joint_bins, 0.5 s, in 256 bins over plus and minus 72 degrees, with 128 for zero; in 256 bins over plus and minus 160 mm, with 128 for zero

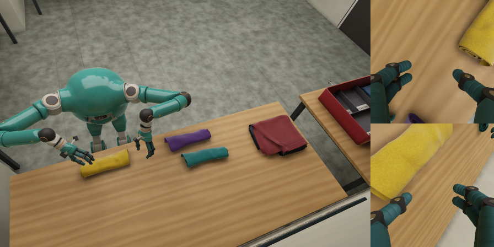R joints 113 81 -50 129 92 -61 16, 495 -68 938, 41 58 -71, 26 67 70, 66, tips 0 -42 146, 12 41 147, -12 41 147. L joints 103 93 -36 125 98 -88 97, 492 233 926, 39 -18 -90, -78 -59 -21, 66, tips 0 42 145, 12 -41 147, -12 -41 147. Torso joints 277. Base. Camera 1101 215 2130, -52 20 -83, 25 97 8

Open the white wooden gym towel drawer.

128 128 128 128 128 128 128 133 128 128 128 128 128 128 128 128 128 128 128 128 128 128 128 128 134 128 128 128 128 128 128 128 128 128 128 101 185 107
